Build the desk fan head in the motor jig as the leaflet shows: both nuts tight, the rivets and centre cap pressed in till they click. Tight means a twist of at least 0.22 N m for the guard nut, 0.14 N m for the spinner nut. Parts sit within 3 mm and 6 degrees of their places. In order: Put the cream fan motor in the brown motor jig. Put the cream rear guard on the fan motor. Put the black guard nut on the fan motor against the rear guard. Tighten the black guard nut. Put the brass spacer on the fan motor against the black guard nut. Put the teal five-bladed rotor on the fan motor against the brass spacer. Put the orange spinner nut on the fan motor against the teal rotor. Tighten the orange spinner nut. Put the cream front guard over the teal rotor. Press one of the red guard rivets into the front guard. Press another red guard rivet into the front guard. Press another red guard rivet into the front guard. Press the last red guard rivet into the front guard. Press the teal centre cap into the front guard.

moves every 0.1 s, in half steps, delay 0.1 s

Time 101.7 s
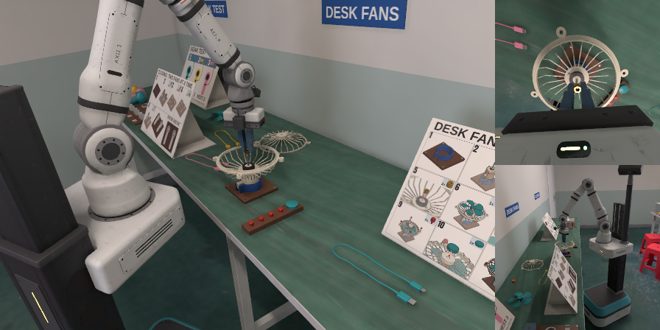C527 R485613500500600501592500461012e437481467

R498498501
R500502500
R500506500
R499504498
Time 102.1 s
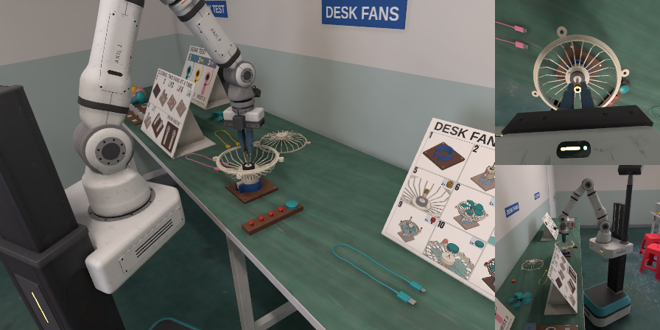C527 R484613500499600500592501461012e437481468

R499504498
R501506497
R502510499
R500512500
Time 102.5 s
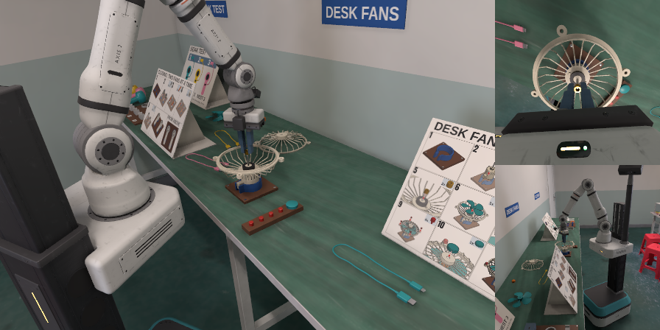C527 R484614500499600500592501461012e438481468

R498512501
R500512500
R502512499
R502510499
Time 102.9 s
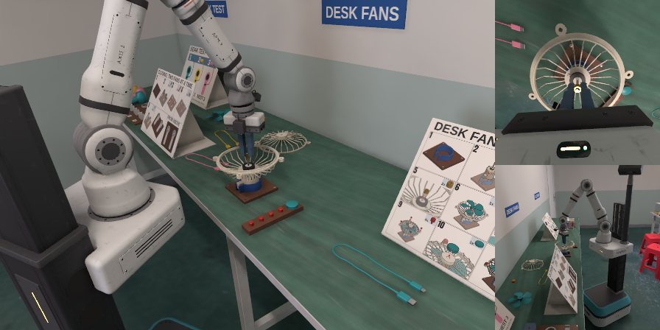C527 R484617500499600500592501461012e440482469

R499510498
R500510500
R500510500
R500510500
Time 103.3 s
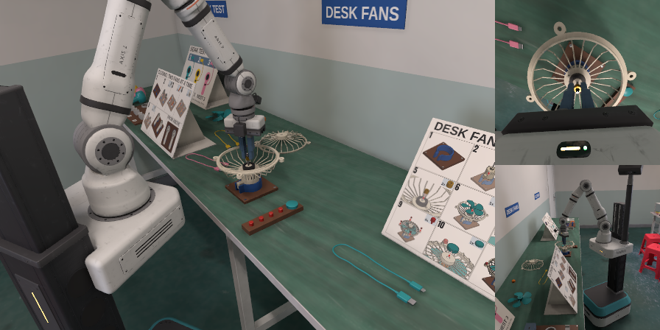C527 R484619500499600500592501461012e441483470

R500510500
R500510500
R500510500
R500510500
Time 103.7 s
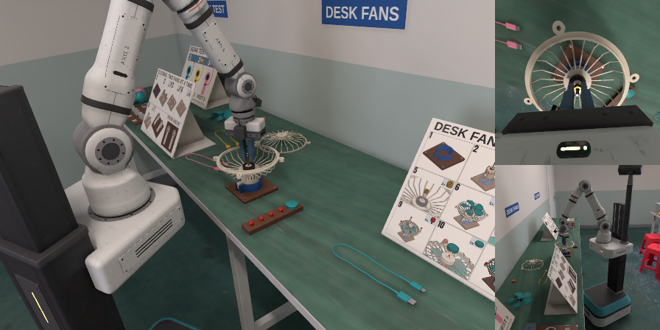C527 R484621500499600500592501461012e443484471

R500510500
R500510500
R500510500
R500508500
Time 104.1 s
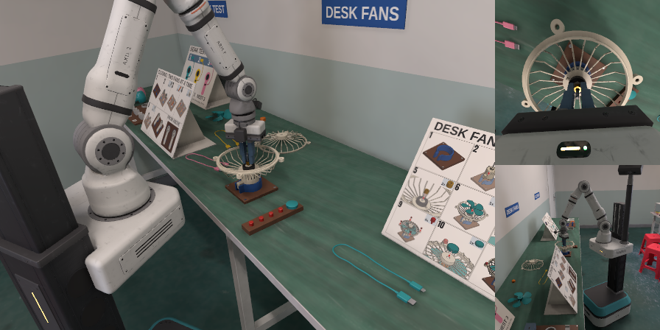C527 R484623500499600500592501461012e444485472

R500506500
R500502500
hold
hold
R500502500500500500516
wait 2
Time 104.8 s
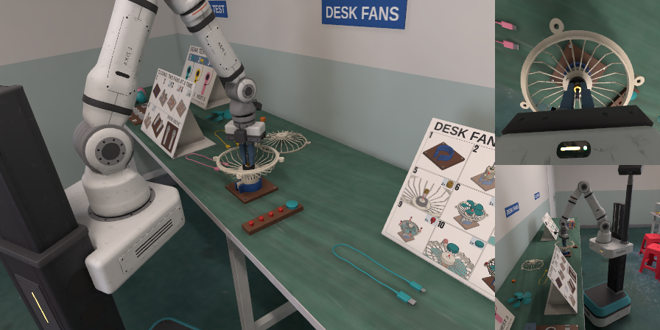C527 R484624500499600500592501461012e445485473

hold
hold
hold
hold
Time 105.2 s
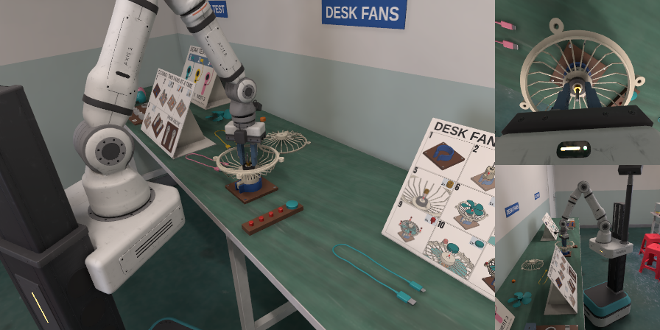C527 R484624500499600500592501461028e445486473

hold
R502472499
R503442501500498500505
R500418500500492500500
R497414499500484500507
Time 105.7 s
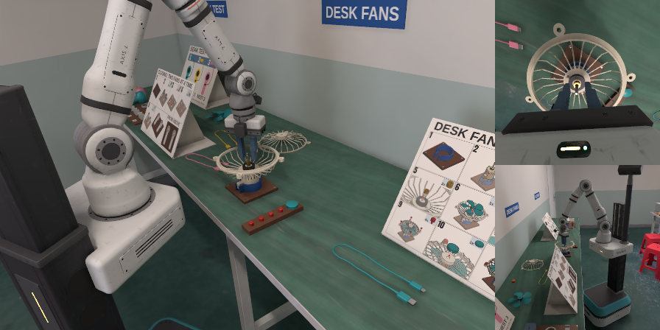C527 R484617500499600500593501462029e441483470

R501410502500474500500
R502406506500468500504
R501402504500466500500
R498402501500466500504
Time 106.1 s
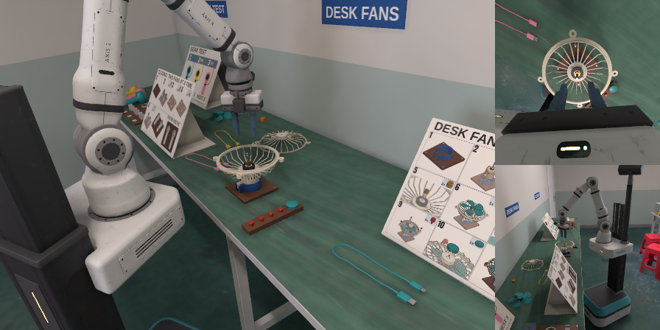C527 R484599501500600500598500480039e430477462

R497402497500466500500
R497402499500466500504
R501402497500466500500
R503406497500468500500
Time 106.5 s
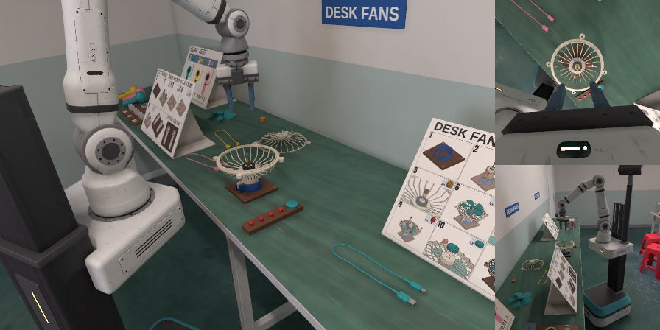C527 R484579500500600501600500503047e418474455

R503436497501478502500
hold
hold
hold
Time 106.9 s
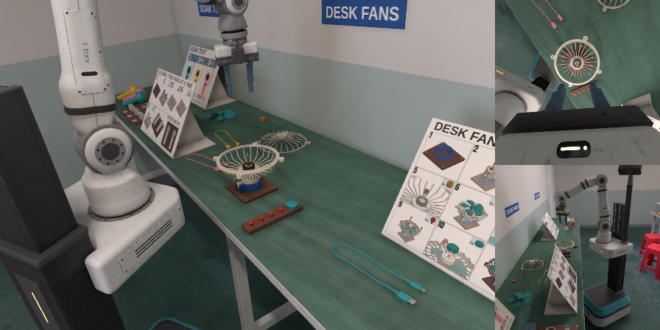C527 R484568500499600501599501516047e413473451

hold
R500500500 B499500502
B497500509
B493500521
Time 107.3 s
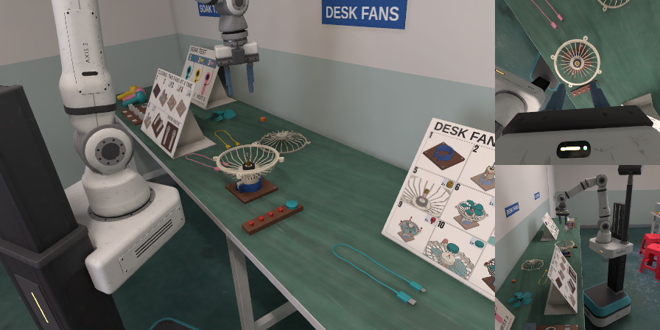C527 R484568500499600501599501516047e414473451

B490500536
R497498499 B486500551
R499500503 B483500565
B479499579
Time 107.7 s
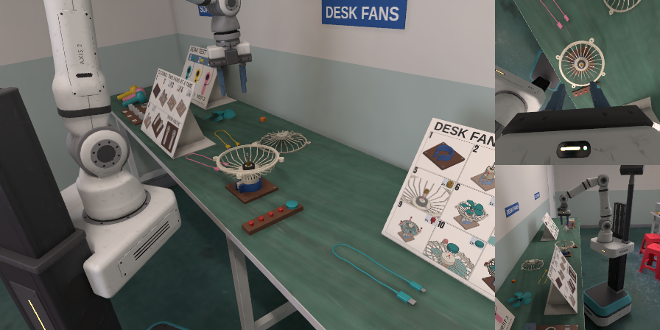C527 R478568501499600501598501522047e411473448

R497500499 B477500591
B475499601
B473499613
R501498497500498500500 B473499622
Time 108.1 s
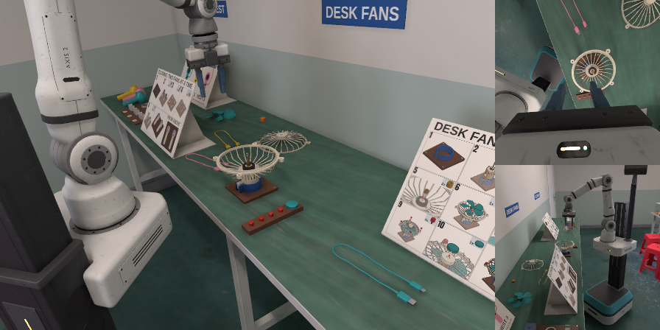C527 R462568504499600501593501537047e405473442

R499500503 B472498629
B470496632
R503500497 B471497630
B472499629
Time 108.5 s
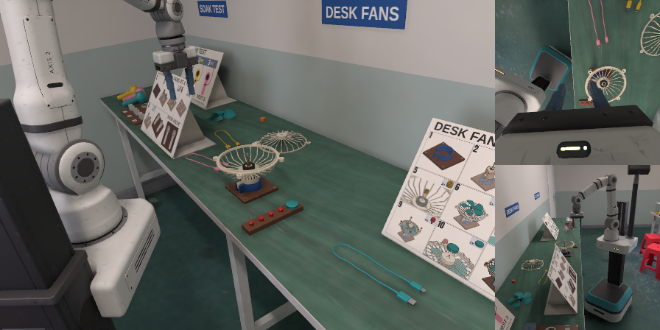C527 R440568506499600500581501558047e399473433

B473497627
B472494618
B477499604
B480499594
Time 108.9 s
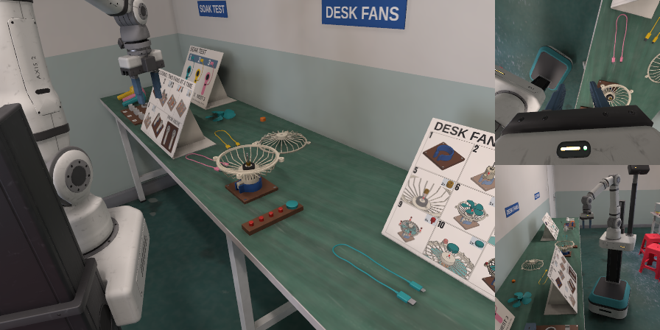C527 R416568504498600500565501576047e394473423

R495502504 B480495576
B485497562
R501500502500502500500 B491499548
B493497532
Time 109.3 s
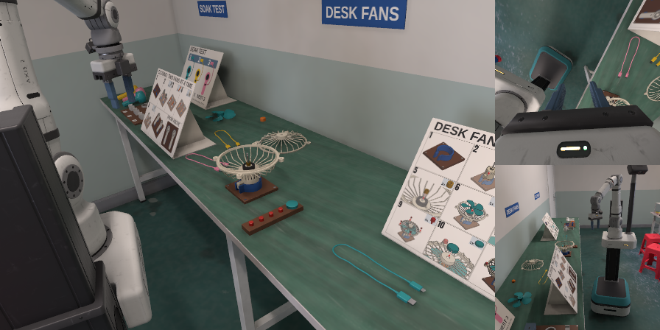C527 R398568500499600500552501586047e390473416

R510500499
hold
R494500502
hold
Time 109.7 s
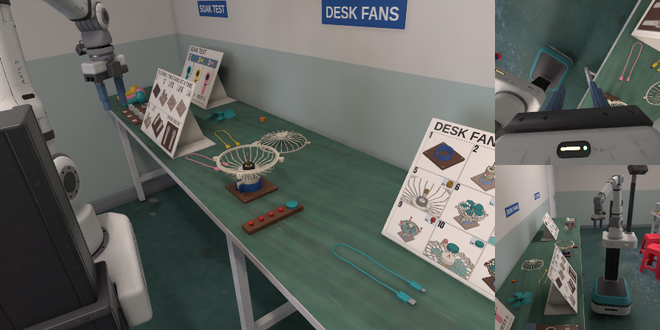C527 R395568500499600500549501587047e389473414

hold
hold
hold
hold
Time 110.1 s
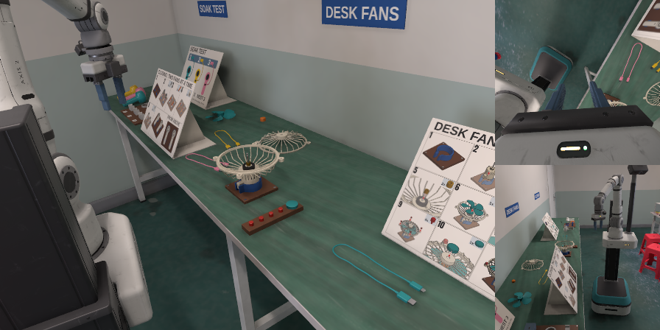C527 R395568500499600500549501587047e389473414

hold
hold
B500500500
B502500499
B506500498
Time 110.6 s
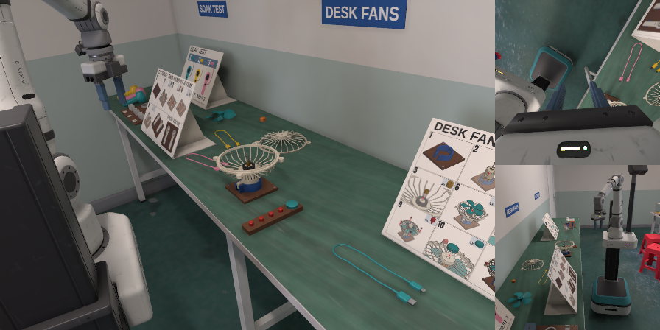C527 R395568500499600500549501587047e389473414

B511500495
B517500492
B522500488
B527500486
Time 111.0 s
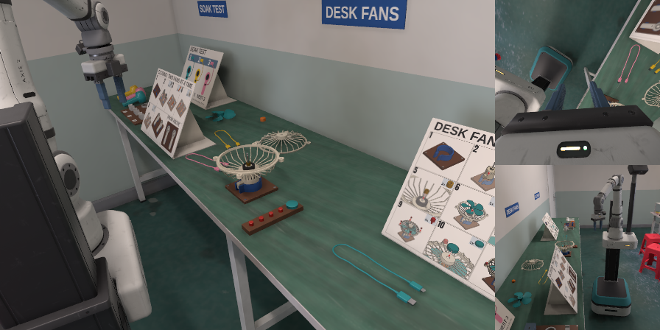C527 R394568503499600500550501587047e388473418

B532500484
B538499482
B542500481
B546500479
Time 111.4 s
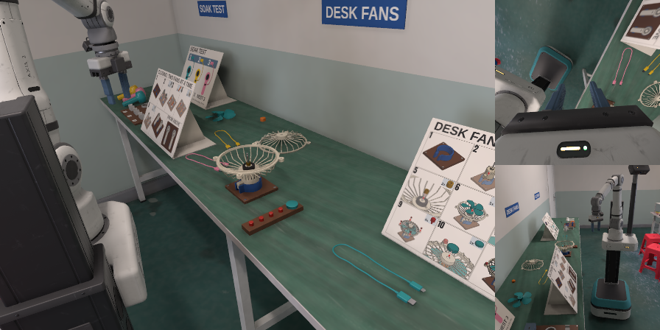C527 R394568515499600500553501585047e385473429

B549500477
B552499474
B555499473
B557499473
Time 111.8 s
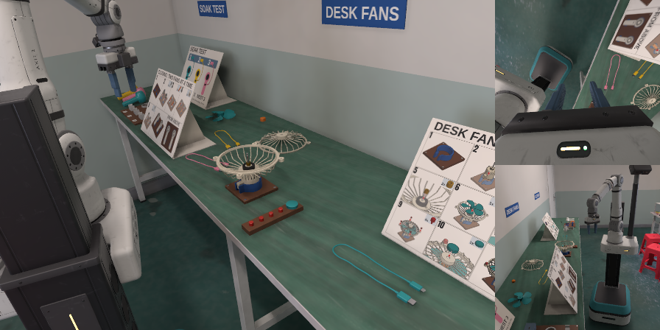C527 R394568533499600500558501582047e380473448

B558499472
R502500499 B559498471
B559498470
B559498471
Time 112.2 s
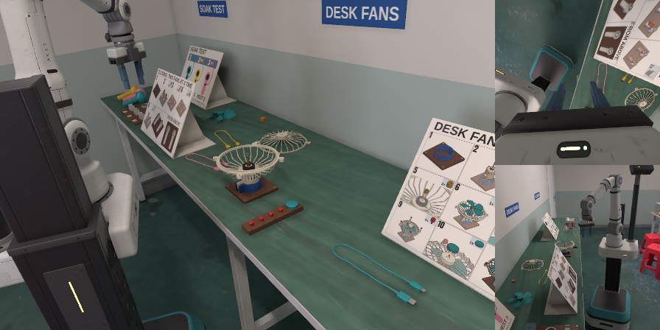C527 R395568554499600500563501578047e376473470

B558497472
R500500500 B558497473
B556497476
B553497478
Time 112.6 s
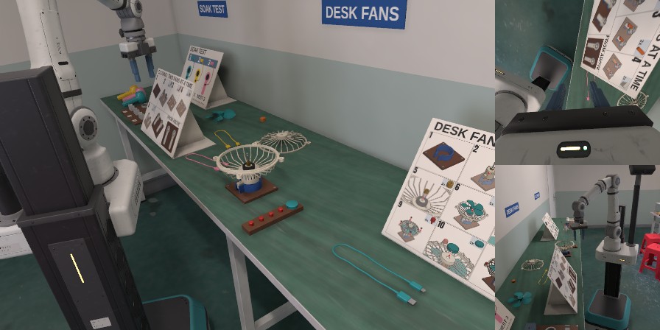C527 R399568575499600500569501573047e373473493

B550497481
B547497485
R500500500 B543497488
B539496490
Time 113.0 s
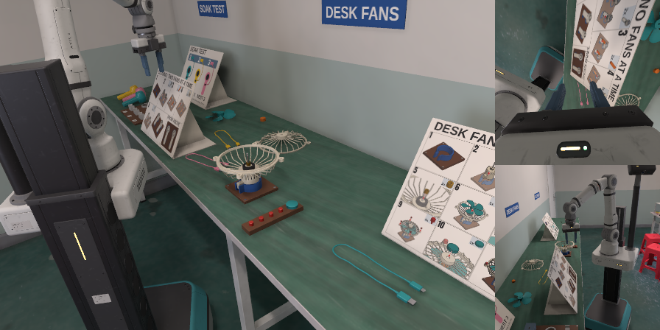C527 R404568593499600500573501568047e372473514

B535496490
B530496494
B525496497
B519496500
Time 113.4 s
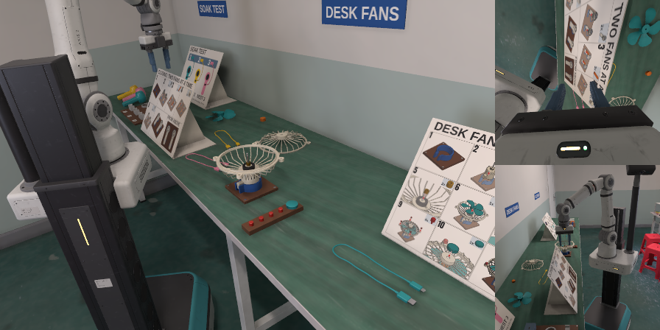C527 R407568606499600500576501564047e372473528

B514495501
B509495502
hold
hold
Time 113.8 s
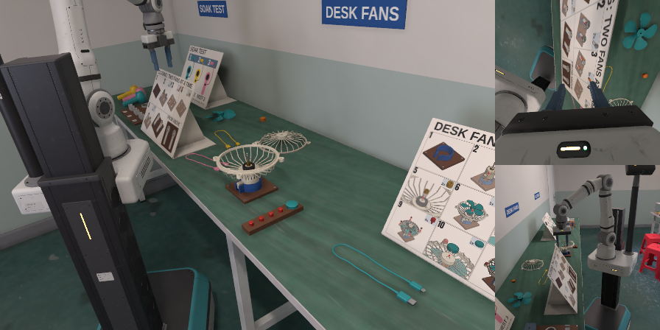C527 R407568611499600500577501564047e371473533

hold
R504478505 B500500500
R509462514
R525474534
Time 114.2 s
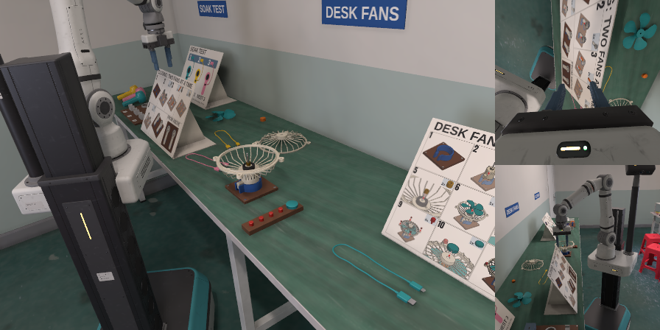C527 R407567611499600500577501564047e371473533

R537508557
R551538577
R556548580
R557554582
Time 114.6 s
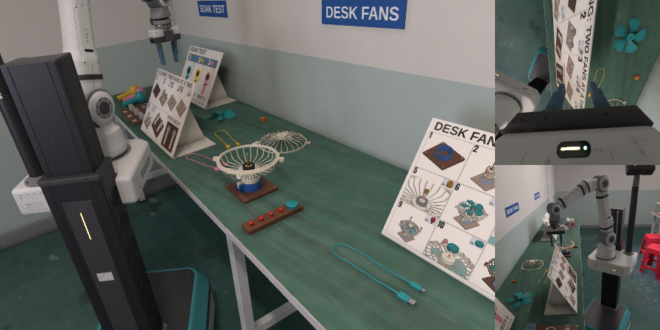C527 R414566621499600500577501564047e376475543

R556560586
R553570583
R550576576
R547580572
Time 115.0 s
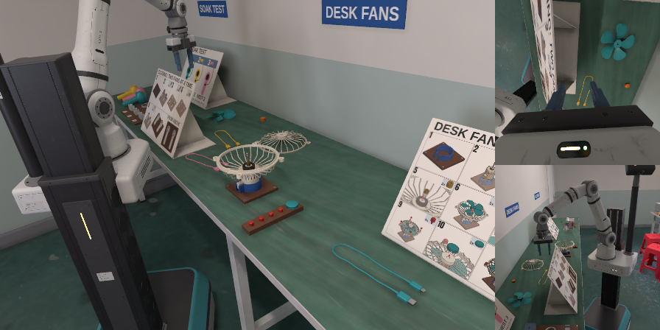C527 R425578638499600499577501564047e387483562

R547582572
R548582576
R549582578
R547582579
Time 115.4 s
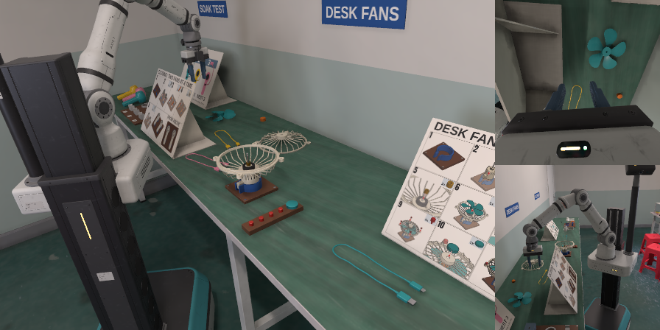C527 R435595653499600499577501564047e396495579

R547582579
R548580574504500499500
R545582567
R535582551
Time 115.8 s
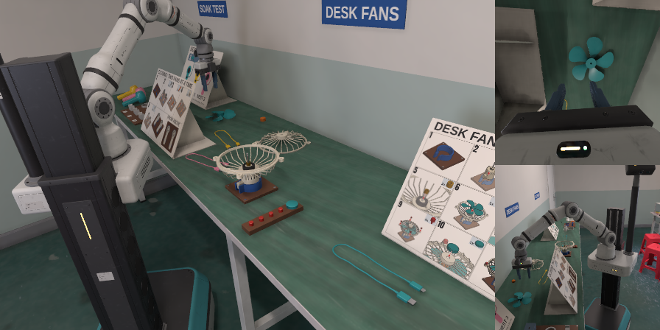C527 R444611668499600500577501564047e405513594

R523578536
R513550519
hold
hold
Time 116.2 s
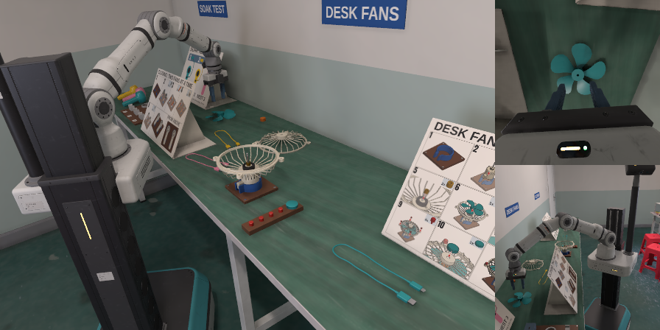C527 R449626676499600500577501564047e409528602

R499498498
hold
R500512500
R500534500
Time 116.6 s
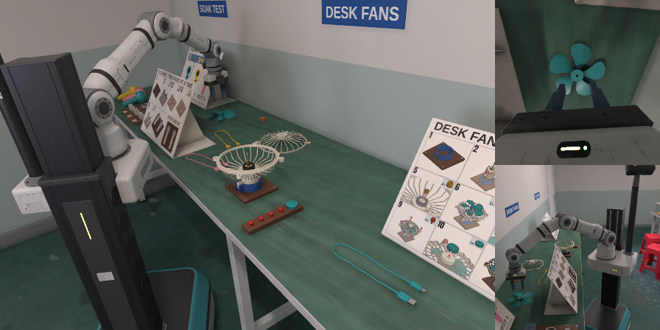C527 R449626676499600501577500564047e409528601

R499556498
R499564496
R497558497
R497550497
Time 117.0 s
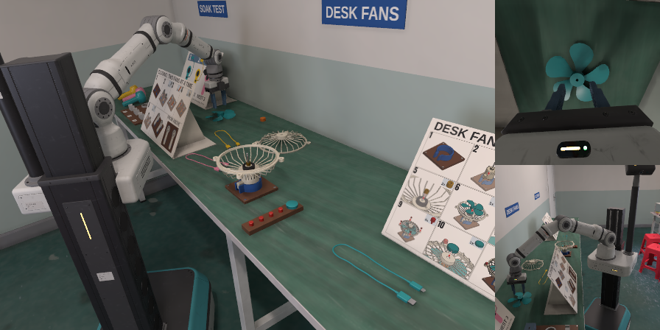C527 R449635676499600501577500564047e410532603

R497534499
R499516498
hold
hold
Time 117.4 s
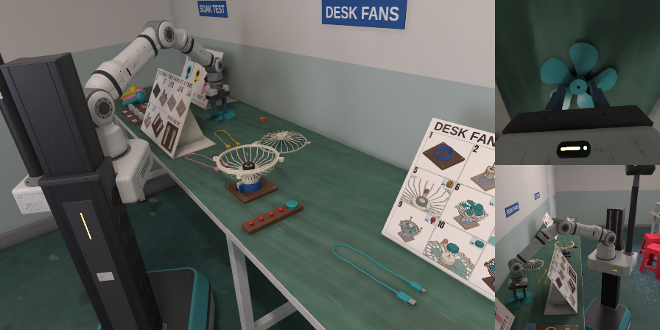C527 R449643676499600501577500564047e411536605

R500500500497500499472
hold
R500500500500500500500
hold
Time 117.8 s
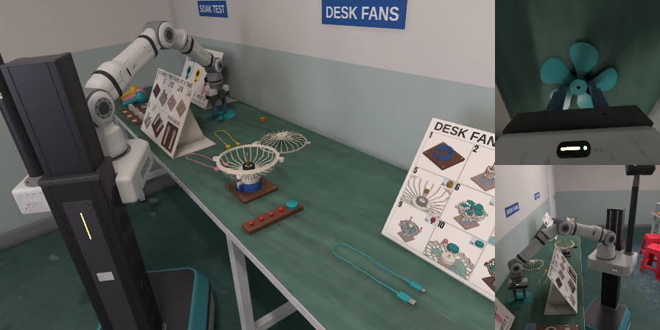C527 R449643676500600500577500564040e411537605

hold
hold
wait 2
R496466501
R495432498500498500500
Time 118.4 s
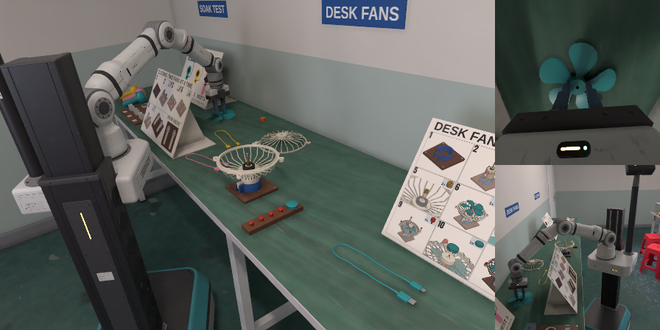C527 R449643676500600500577500564030e411536605

R503410471500492500500
R515416440500488500500
R520420419500486500500
R517424411498486501500
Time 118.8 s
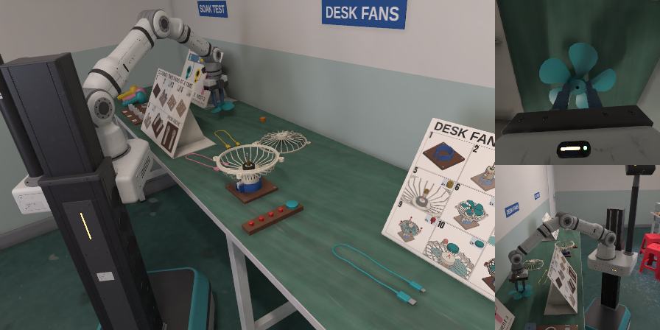C527 R450628671500600501574500567030e410524599

R517436405498486501500
R520446402498486501500
R518452396500486500500
R518452394500486500500
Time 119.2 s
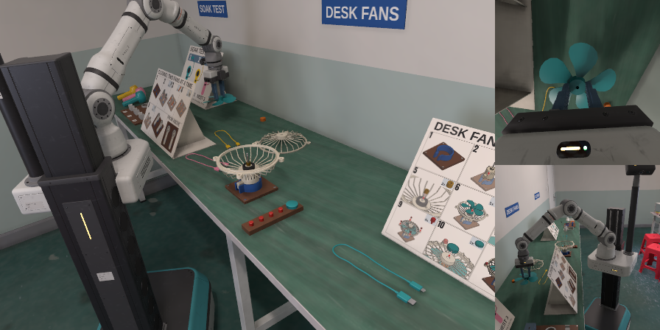C527 R453615652500600501567500574030e409507586

R520452395498486501500
R526450395498484501500
R526450395498484501500
R523448392498486501500
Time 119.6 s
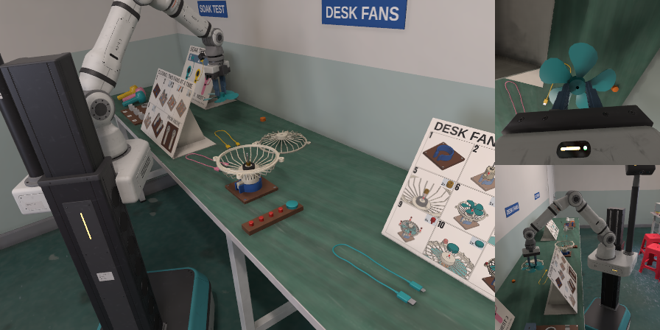C527 R458605631499600501559500581030e408495571

R521450393498486501500
R521454393500486500500
R521460391499486498500
R520466389497486499500
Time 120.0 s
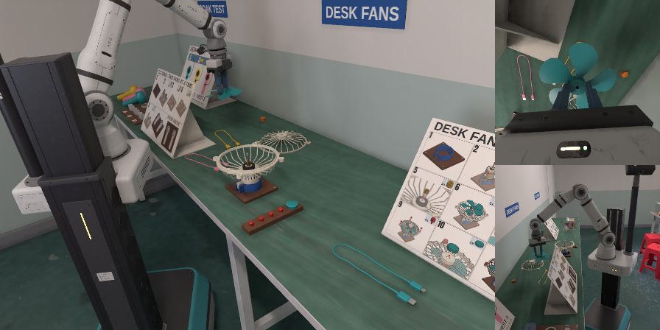C527 R462595610499600501550500586030e404486557

R521476391498486501500
R519488391498486501500
R519498391500486500500
R521504391499486498500
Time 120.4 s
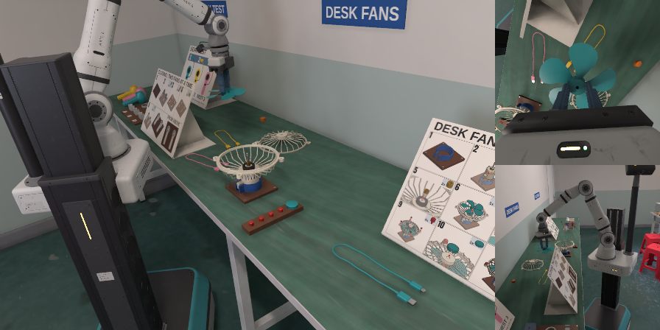C527 R466590588499600501542500591030e401481545

R525508391498486501500
R524512389498486501500
R526514387498486501500
R525514385499486498500
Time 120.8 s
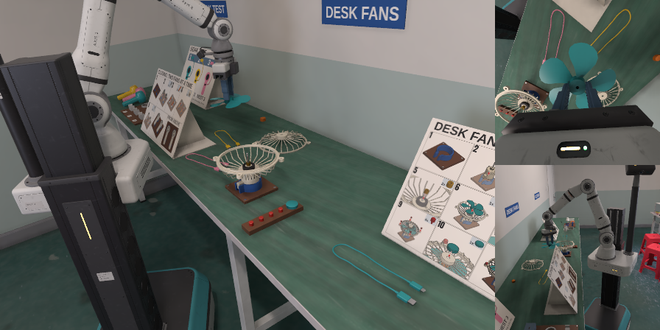C527 R470592566499600501533500595030e400480536

R524514383499486498500
R524514381497486499500
R524512383498486501500
R523510386498484501500
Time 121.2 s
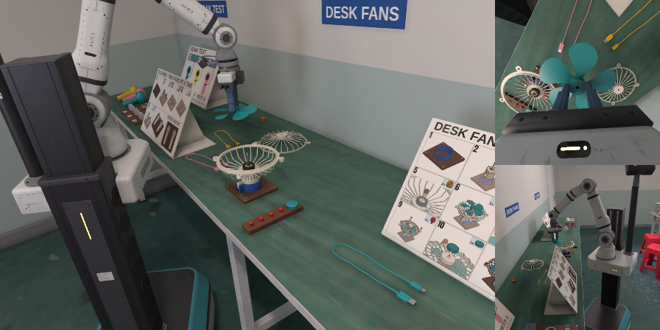C527 R475595542500600501523499597030e403479529

R522510388498486501500
R520512389497486499500
R523514390499486498500
R523518392500486500500
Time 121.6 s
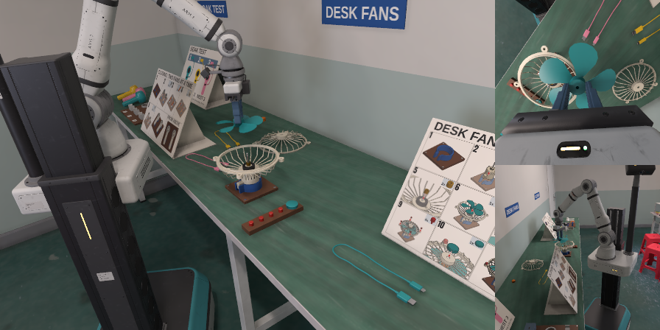C527 R480597520499600501513499599030e407481521

R520534408498486501500
R518548430498488501500
R510554462498492501500
R505548483
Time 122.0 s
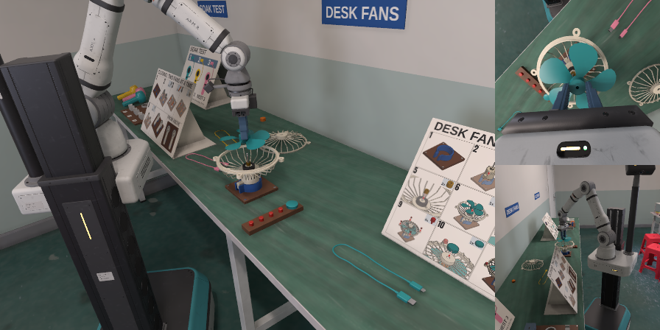C527 R484603501499600501503499600030e414485514

R501530497
R500512500
hold
hold
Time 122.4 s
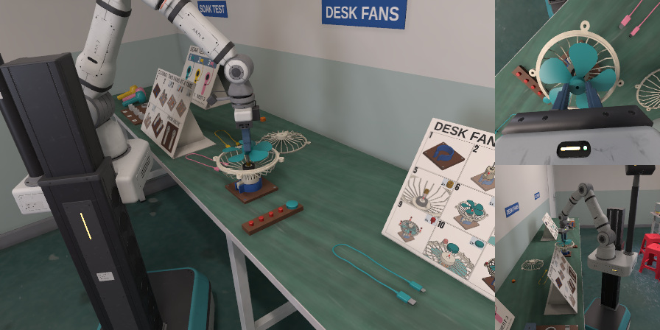C527 R484610499499600500502500600030e418488512

hold
R499498503
R497498503499500498500
R496498506
R497500503
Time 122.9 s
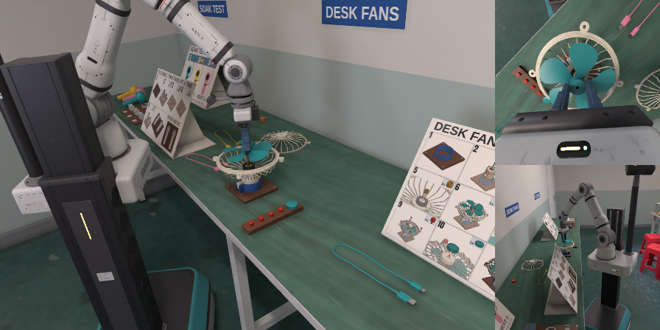C527 R484610499500600500502500600030e418487512

hold
R502504499
R500504500
R500506500
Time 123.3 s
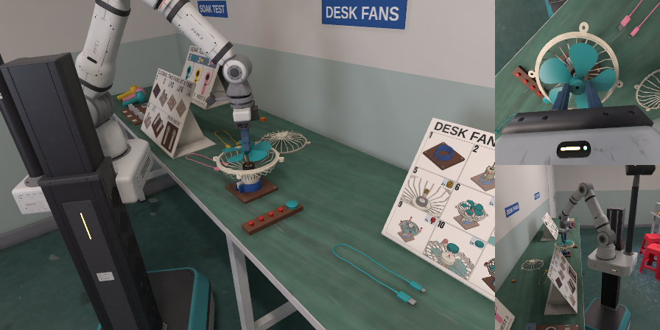C527 R484610500500600500502500600030e418487513

R499506498
R500510500
R499512503
R499512503
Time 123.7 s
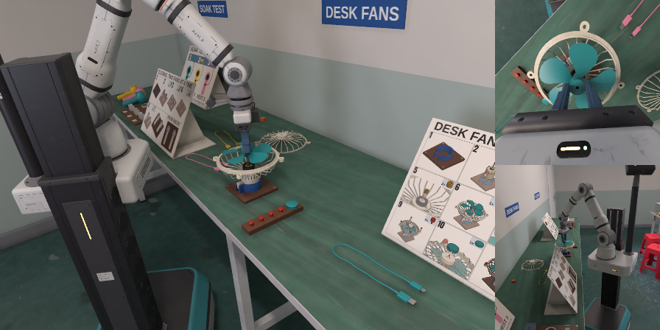C527 R484612499500600500502500600030e419488512

R499510503
R501510502
R503512501
R502512499
